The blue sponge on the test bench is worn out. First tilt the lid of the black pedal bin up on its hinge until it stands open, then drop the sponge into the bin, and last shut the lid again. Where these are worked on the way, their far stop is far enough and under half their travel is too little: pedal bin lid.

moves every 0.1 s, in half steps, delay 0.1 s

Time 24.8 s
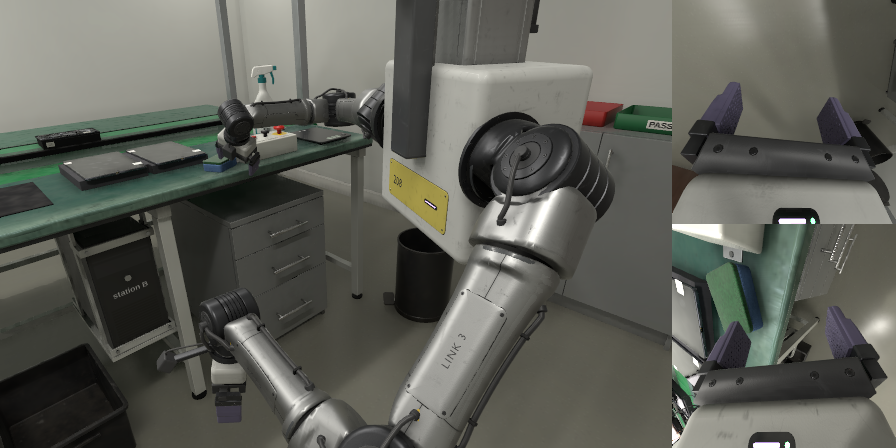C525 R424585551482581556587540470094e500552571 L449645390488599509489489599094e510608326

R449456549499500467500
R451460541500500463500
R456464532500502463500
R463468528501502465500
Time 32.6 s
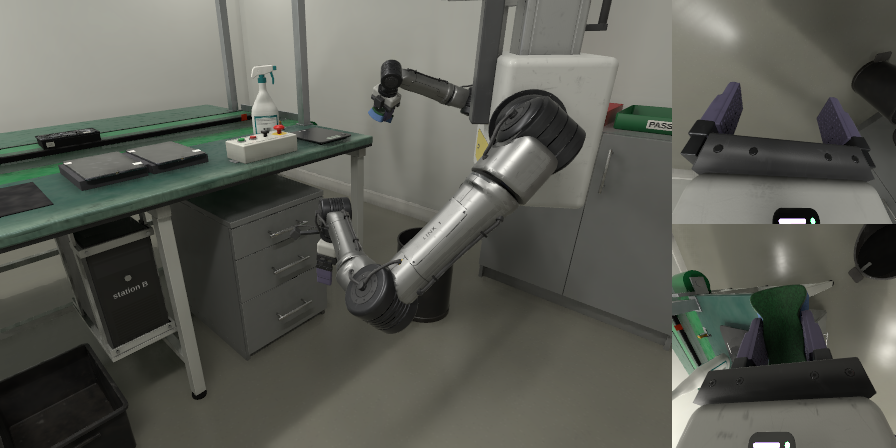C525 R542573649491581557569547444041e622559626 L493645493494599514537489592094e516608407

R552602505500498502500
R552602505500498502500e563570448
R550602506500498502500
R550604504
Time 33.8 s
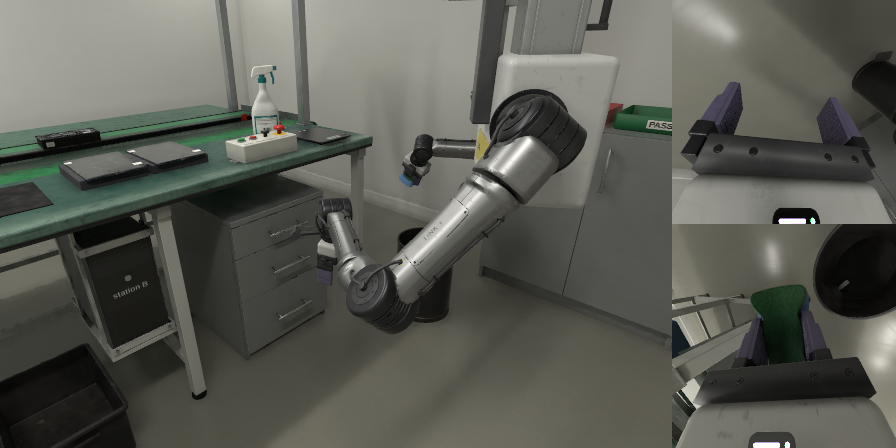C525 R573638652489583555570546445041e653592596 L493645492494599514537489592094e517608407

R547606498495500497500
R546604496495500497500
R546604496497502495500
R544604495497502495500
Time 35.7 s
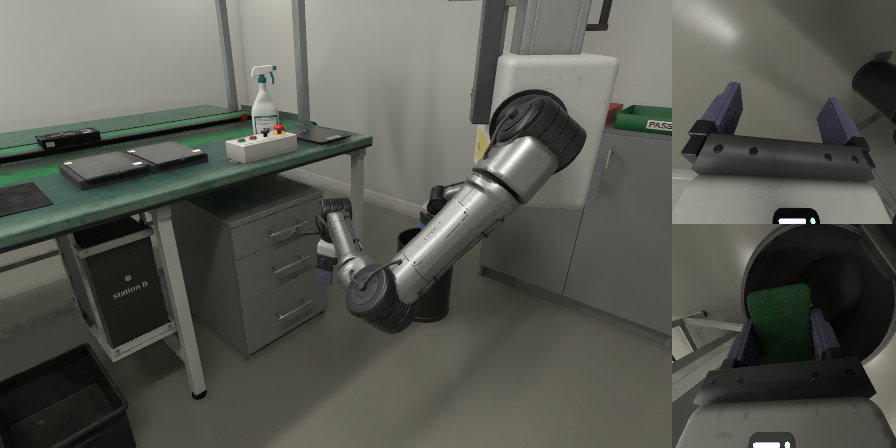C525 R593687650497587549573536441063e651606584 L493645493494599514537489592094e516608407

hold
hold
R500494500500500500510
R500470500
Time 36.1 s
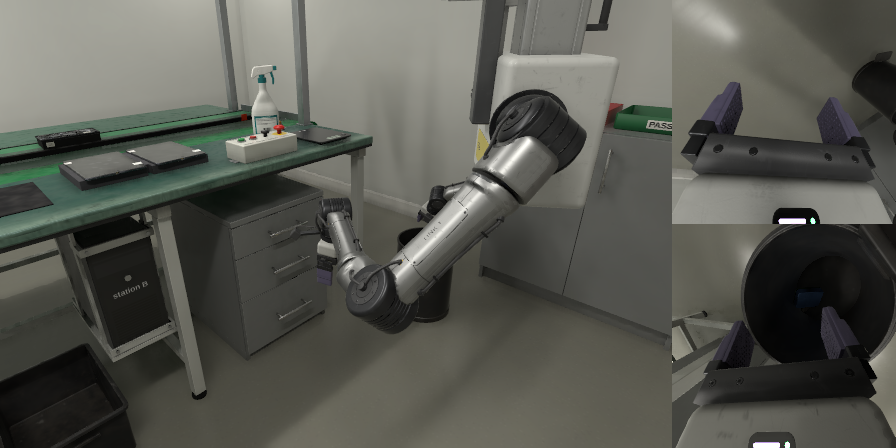C525 R593687650496587549573536441084e651606584 L493645493494599514537489592094e516608407

R500440502498502502500
R501412504497502507500
R501398506494504511500
R502396510492504520500e547446509
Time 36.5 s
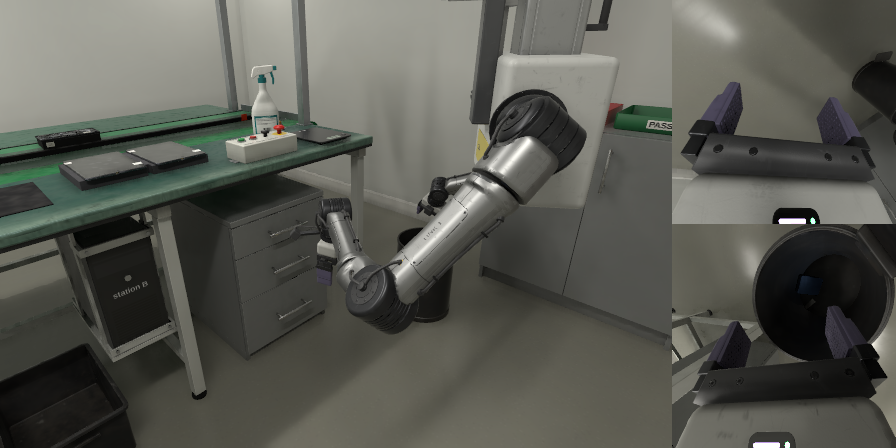C525 R593676650495587548571537440094e656600586 L493645492494599514537489592094e516608407

R502402512489506527500e543450501
R502416510486508531500e538458496
R502432510485510534500e527480484
R506446509485510534500e520506469
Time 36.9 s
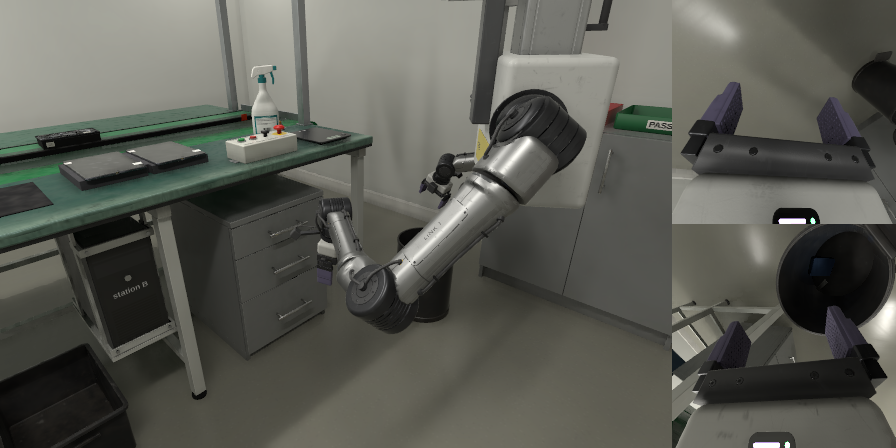C525 R594656652482589542562544434094e665589587 L493645493494599514537489592094e516608407

R511454506485510534500e514518460
R517462503485508534500e509524457
R521466502484508532500e505528456
R522468499484508532500e501532457
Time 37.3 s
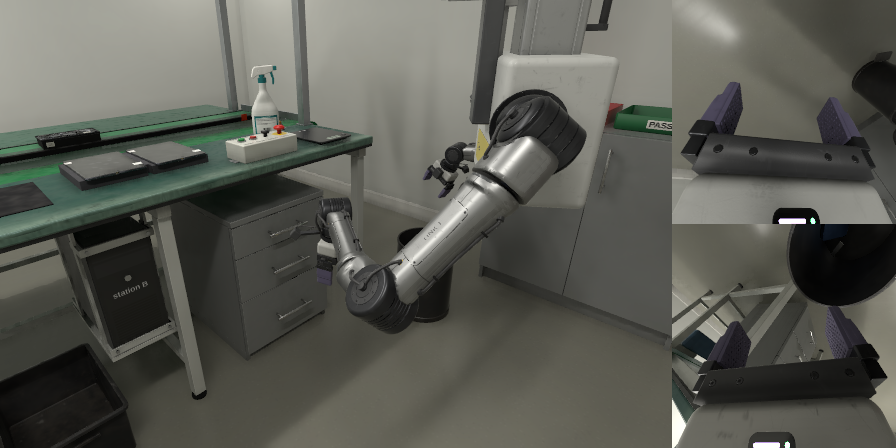C525 R596645654463587533546548425094e669592579 L493645492494599514537489592094e516608407

R524468497485508534500e504522462
R527472494485508534500
R529474494484508532500
R531476493482508532500
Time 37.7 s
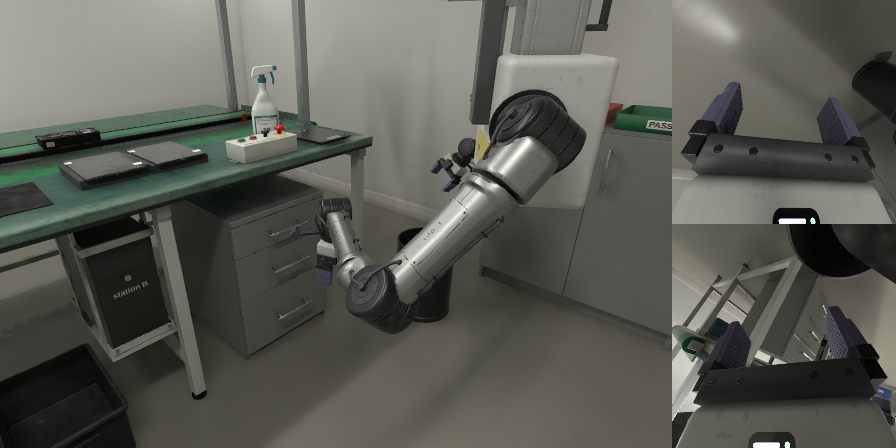C525 R601639653445579526529548417094e670596572 L493645492494599514537489592094e516608407

R533478493482508532500
R535480491482508532500
R534480489482506532500
R534482489482504532500
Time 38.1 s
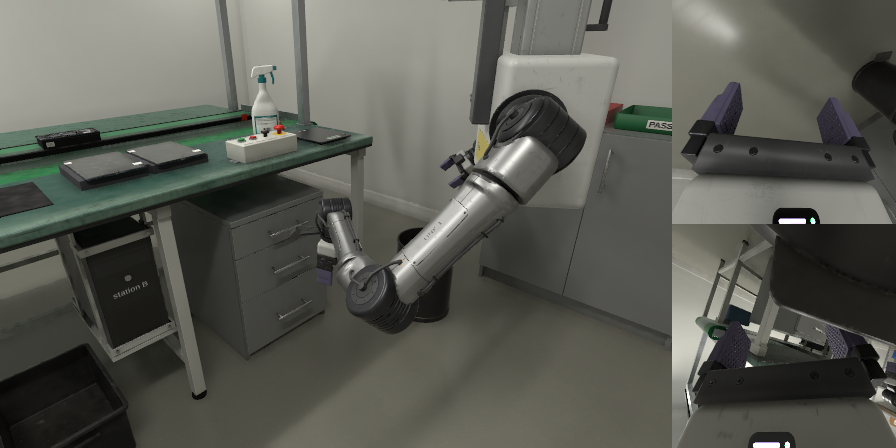C525 R608634652429568520514541410094e671598566 L493645493494599514537489592094e516608407

R535482491482504532500
R537482492482504532500
R537484492482502532500
R537486492482502532500
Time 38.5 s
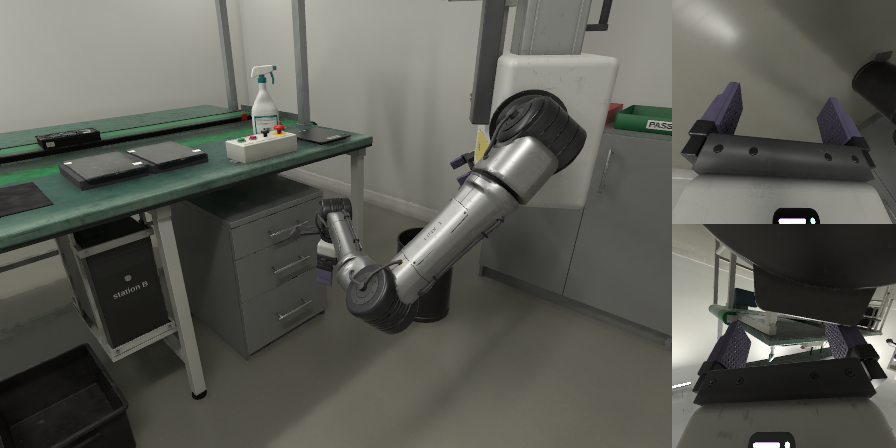C525 R615630650416552515502531405094e670601563 L493645492494599514537489592094e516608407

R537486490482502532500
R539488490483502534500
R539490492485500534500
R538492494487500535500
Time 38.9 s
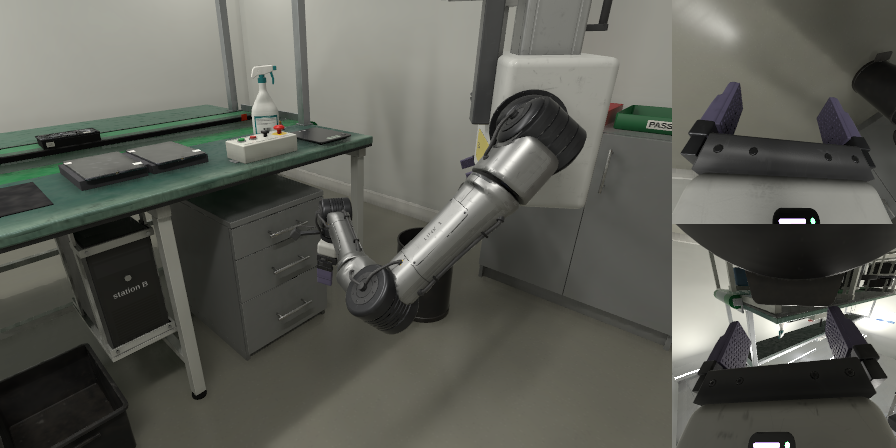C525 R623627648406532510495517402094e668603562 L493645493494599514537489592094e516608407

R536494495487498535500
R529498494487498533500
R517506494486498531500
R487520497490498522500
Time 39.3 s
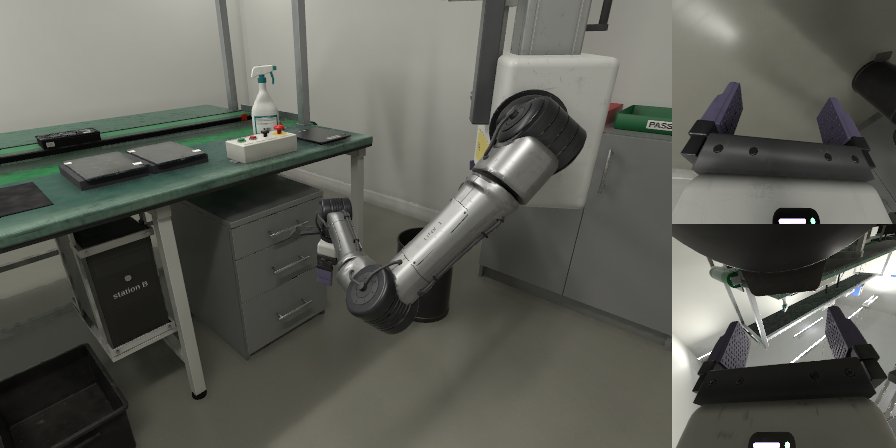C525 R631626647401509507493506400094e665605564 L493645493494599514537489592094e516608407

R457532501496498511500
R450534504
R458528505498500500500
R478514503
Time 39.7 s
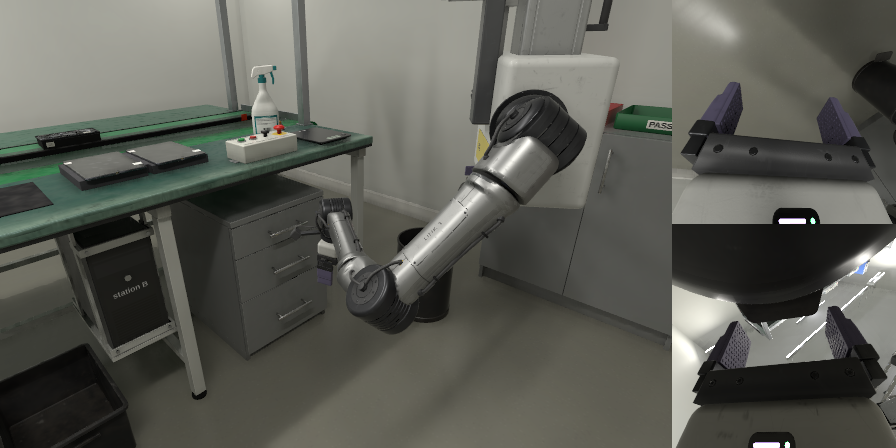C525 R625631646400498506494500400094e659610566 L493645492494599514537489592094e516608407

hold
R502502500
hold
hold
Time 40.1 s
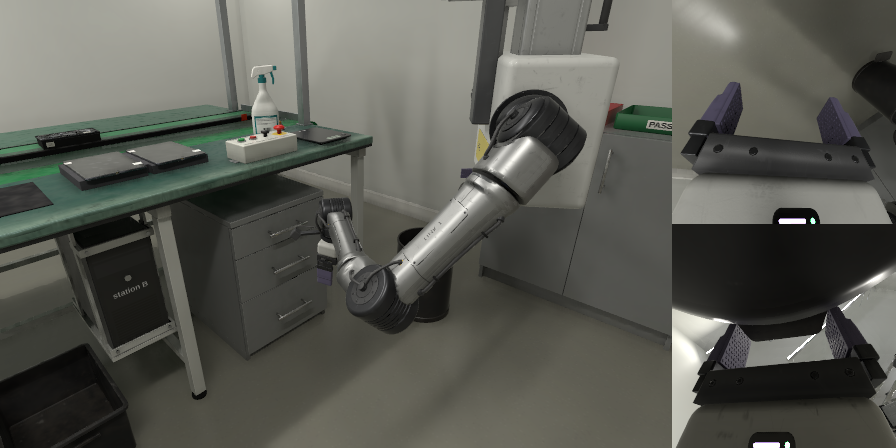C525 R623633647400499506494500400094e657611566 L493645492494599514537489592094e516608407

R500504500
R502506500500500500475
R502506500
Re504496501
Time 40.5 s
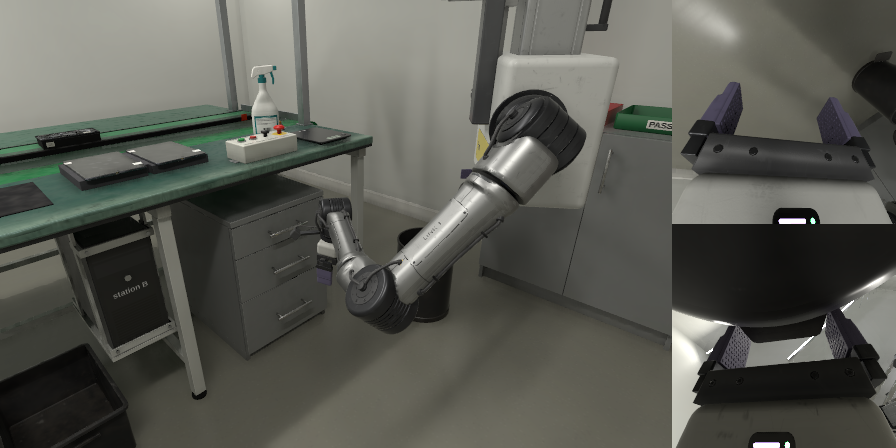C525 R623634647400499506494500400094e657611566 L493645493494599514537489592094e516608407

hold
hold
hold
hold
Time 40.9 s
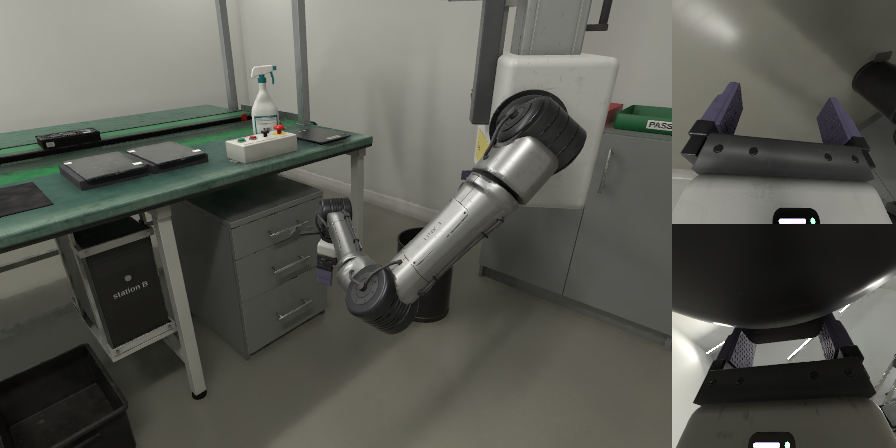C525 R623634647400499506494500400075e658611566 L493645492494599514537489592094e516608407

hold
R500500500500500500493
R500500500500500500504
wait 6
R470500502500500490500
R438504505499500478500
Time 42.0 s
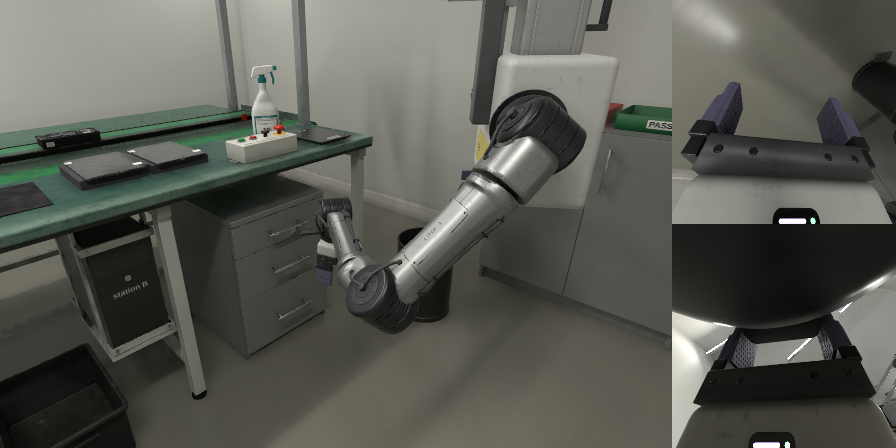C525 R622634647400499506494500400074e658611566 L493645493494599514537489592094e516608407

R412510508498500470500
R400518509497500466500
R396528509496500462500e499494515
R400538511496498462500e497490527
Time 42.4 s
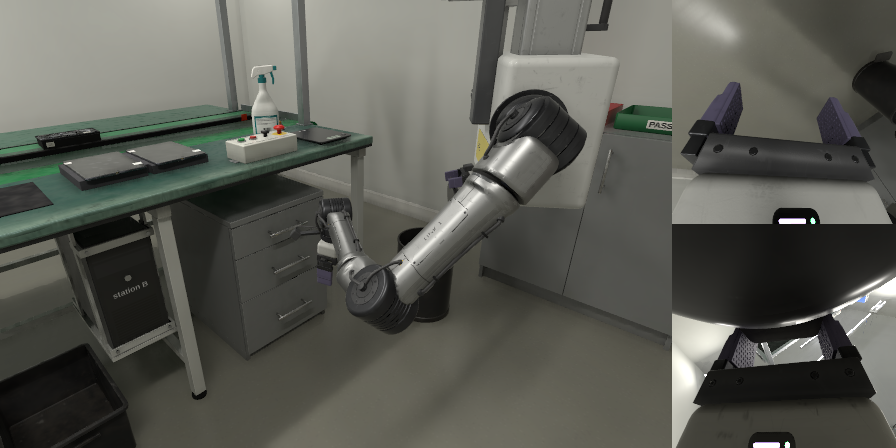C525 R603637648403522507493500400075e658611564 L493645492494599514537489592094e516608407

R404546510496498462500
R408554509496498460500
R412562510496498460500
R418570509496498460500
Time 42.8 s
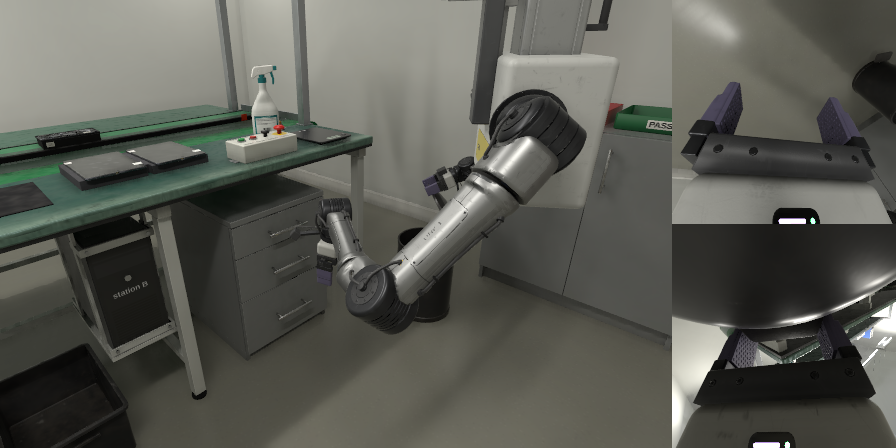C525 R583646649413548506493500400074e656610571 L493645492494599514537489592094e517608407

R424578510496498460500
R431582510496498460500
R440588508496498460500
R447594509496498460500
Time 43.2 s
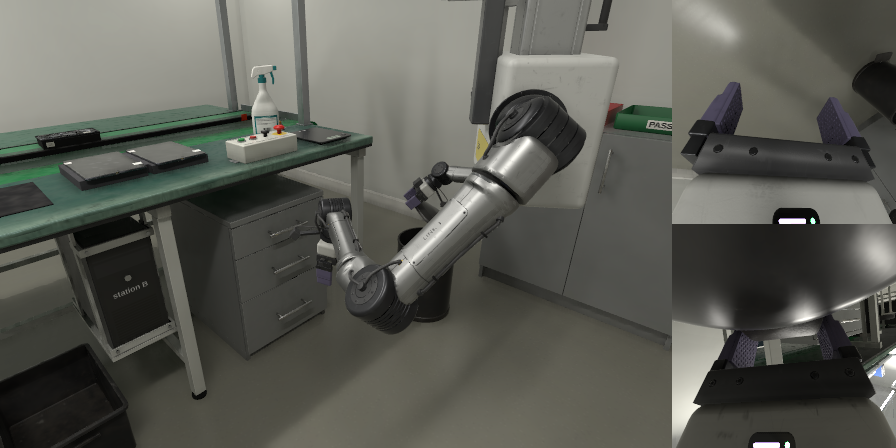C525 R567662650429571505493501400074e648609582 L493645492494599514537489592094e516608407

R457598507496498460500
R464602505494498460500
R474604503494498460500
R482604502494500462500
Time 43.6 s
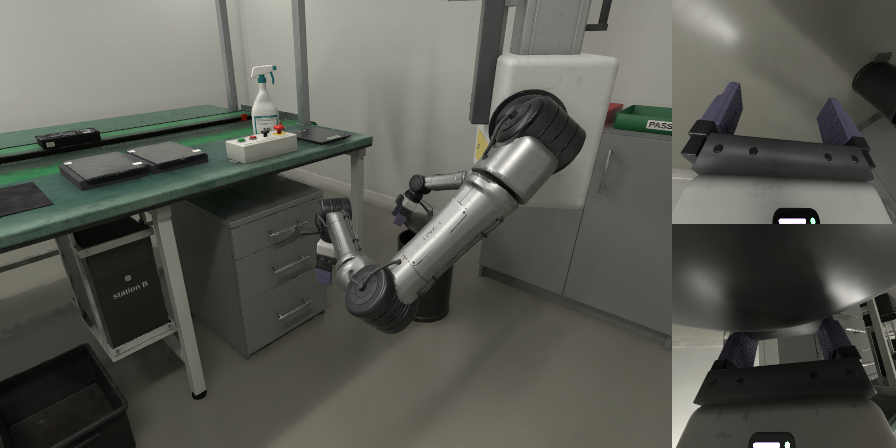C525 R557683651452587504493501400074e632610592 L493645492494599514537489592094e516608407

R492586502495500468500
R498564500497500476500
R502544500496500482500
R504530499498500488500
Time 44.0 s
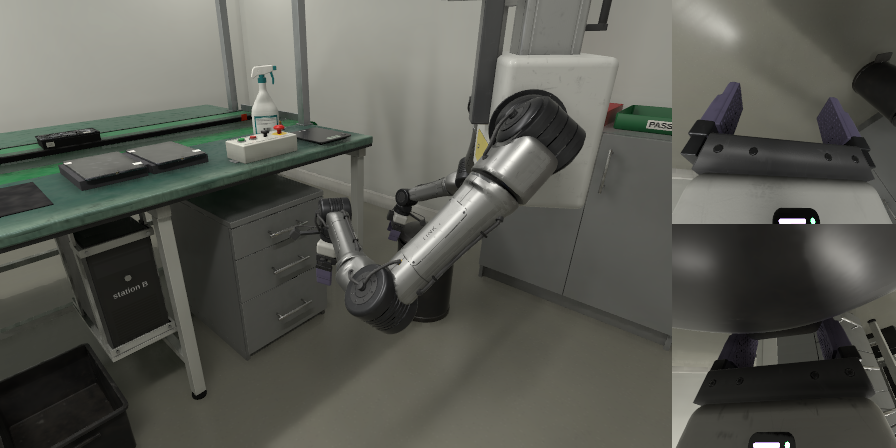C525 R554699651471596503493501400074e613613595 L493645492494599514537489592094e516608407

R504520499498500492500
R504512499
R504508499497500496500
R504506499
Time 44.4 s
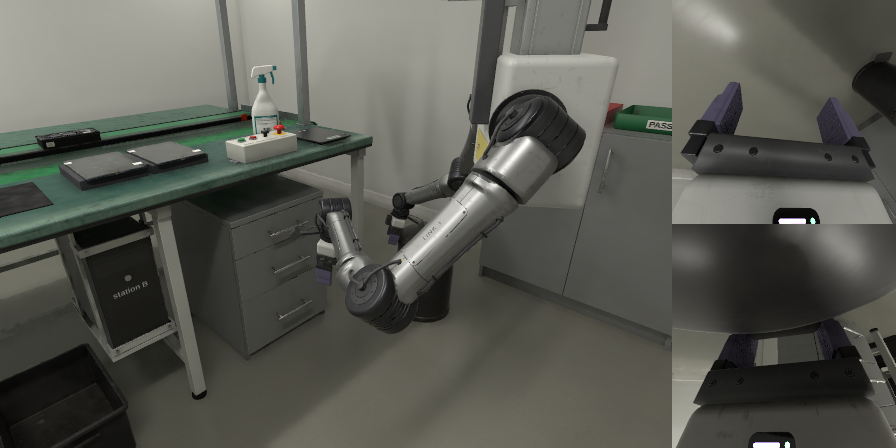C525 R554703651476597502493501400074e607613595 L493645493494599514537489592094e516608407

R504506499497500496500
R504506499
hold
R504504499
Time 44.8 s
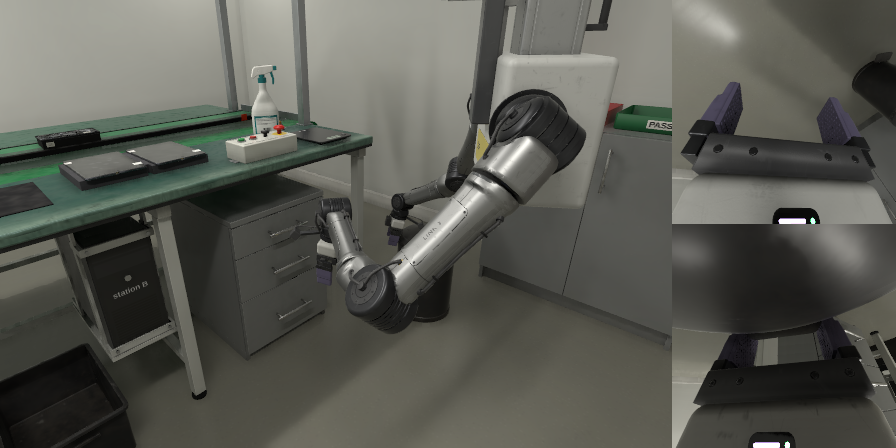C525 R554704651478598502493501400074e605613595 L493645492494599514537489592094e516608407

hold
hold
R502500502500500500500
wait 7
R502500502500500500520
hold
hold
hold
hold
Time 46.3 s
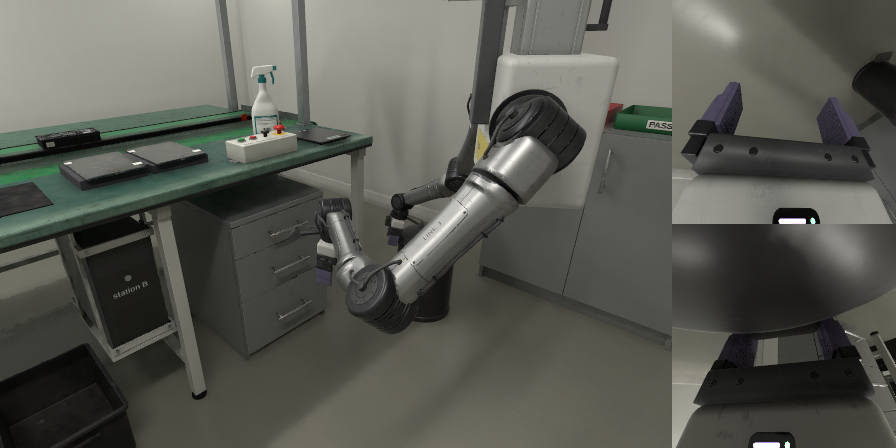C525 R554704651478598502493501400074e604613596 L493645492494599514537489592094e516608407

hold
hold
hold
R498494498
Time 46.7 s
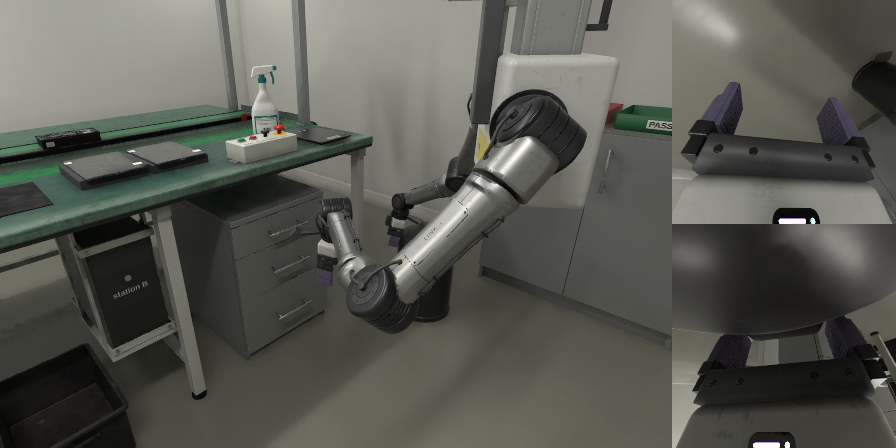C525 R555704651478598502493501400094e604613596 L493645493494599514537489592094e516608407

R496474499
R496450501
R497426505
R499412506498500500500
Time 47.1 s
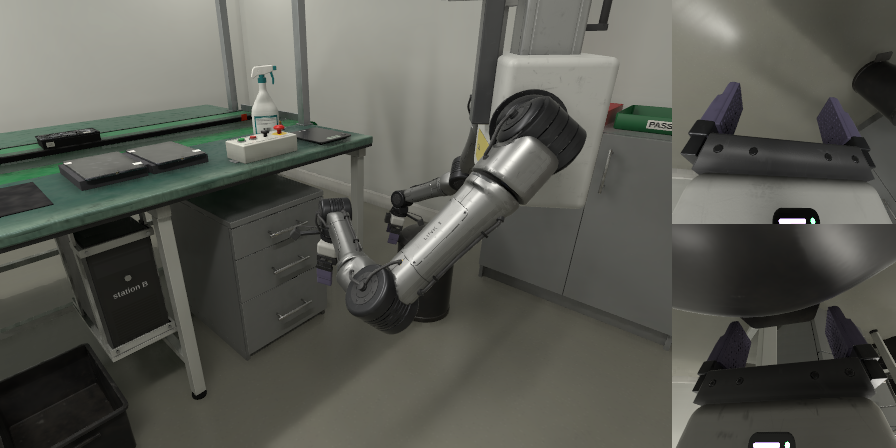C525 R554699651478598502493501400094e609612596 L493645492494599514537489592094e516608407

R502408508
R504414509
R506430507500500502500
R505452505
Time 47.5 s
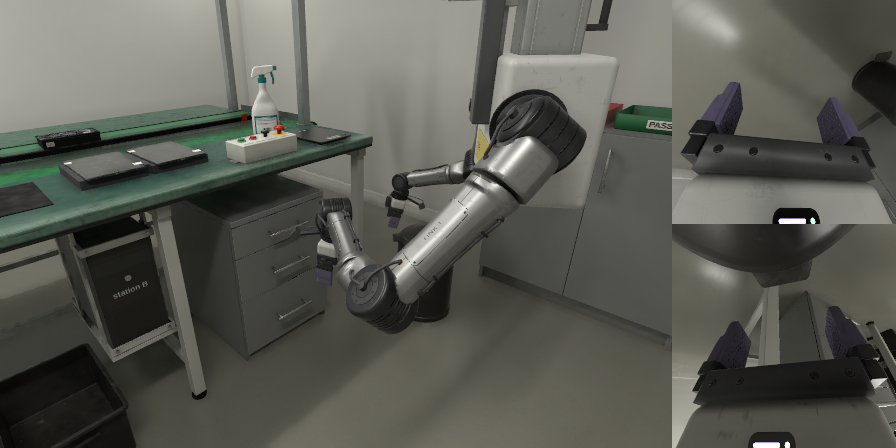C525 R554681652478598502493500400094e621606601 L493645493494599514537489592094e516608407

R502478502
hold
hold
R500500500
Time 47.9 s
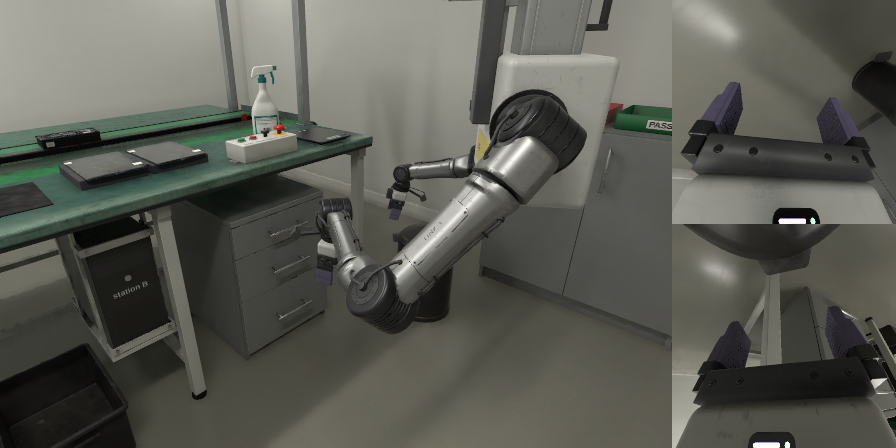C525 R555674653478597502493501400094e624604602 L493645493494599514537489592094e516608407

hold
hold
hold
hold
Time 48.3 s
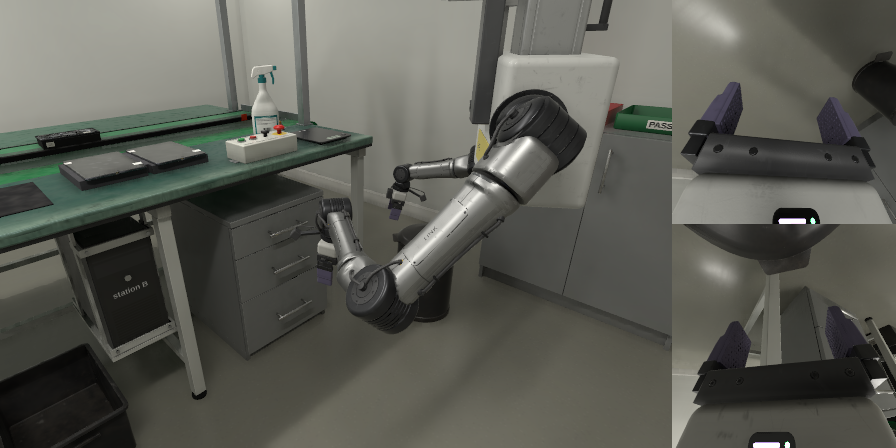C525 R555674653477597502493500400094e624604602 L493645493494599514537489592094e516608407

hold
hold
hold
hold
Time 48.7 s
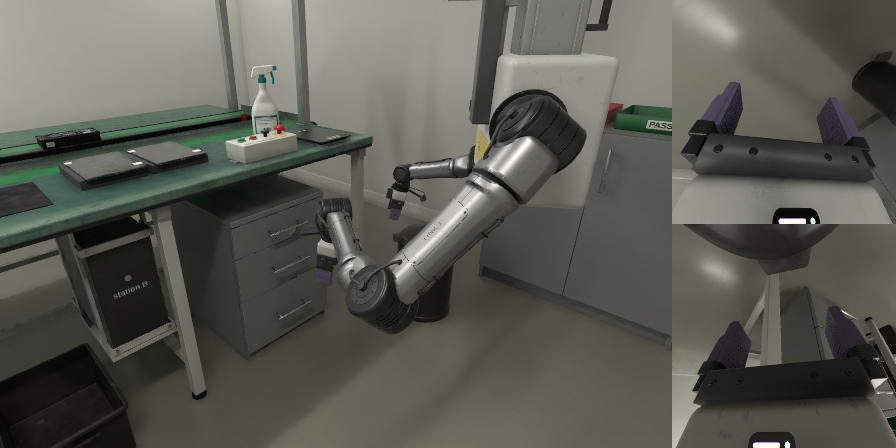C525 R555674653477597502493500400094e624604602 L493645492494599514537489592094e516608407

hold
